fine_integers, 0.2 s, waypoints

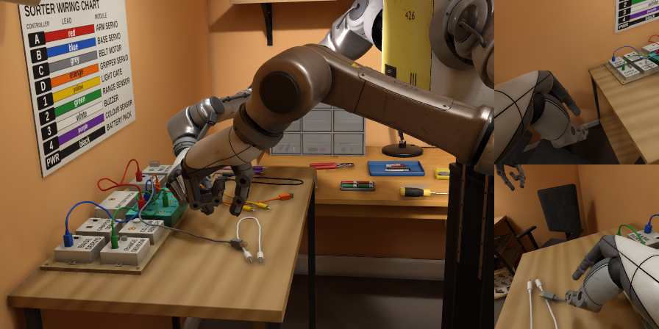R 538 -85 85, -44 55 -70, 78 63 0, 11, tips 15 31 134, 17 70 136, 6 47 80, -11 43 71. L 577 364 243, -12 -33 -94, -94 34 0, 11, tips 15 -32 134, 17 -69 135, 7 -47 80, -11 -43 71. Base. Camera 703 1172 545, -19 -94 -28, -98 21 -4
53819,-8463,8529,-10352,-21594,-4329,1087,1542,3139,13398,1663,6971,13595,647,4722,8044,-1090,4314,7130,57701,36369,24277,16245,-23278,2935,1051,1543,-3161,13422,1655,-6940,13516,702,-4724,8015,-1061,-4341,7118,0,0,0

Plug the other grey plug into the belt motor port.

53698,-8236,8545,-10363,-21610,-4293,1060,1540,3117,13390,1646,6949,13591,622,4651,7996,-1090,4313,7137,57706,36351,24277,16241,-23272,2938,1026,1527,-3162,13420,1639,-6952,13511,696,-4732,8032,-1064,-4362,7099,4,1,0
